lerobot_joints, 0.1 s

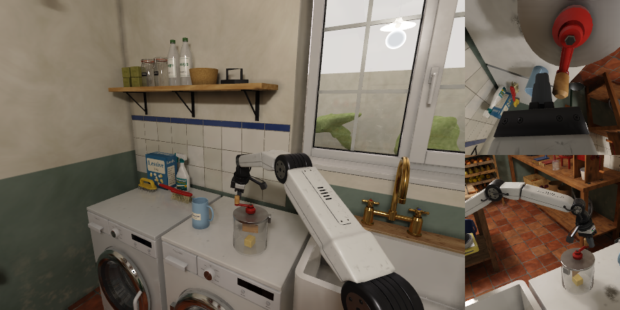R joints 40 55 51 0 56 -61, 625 -432 218, 23 -20 -95, -32 91 -27, 0. Camera 158 400 647, 50 -83 -24, -86 -52 0
{"j1.pos": 40.0, "j2.pos": 55.3, "j3.pos": 51.1, "j4.pos": -0.1, "j5.pos": 55.8, "j6.pos": -60.7, "grip.pos": 0}

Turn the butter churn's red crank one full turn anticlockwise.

{"j1.pos": 37.8, "j2.pos": 55.0, "j3.pos": 50.4, "j4.pos": -0.4, "j5.pos": 64.8, "j6.pos": -58.4, "grip.pos": 1}
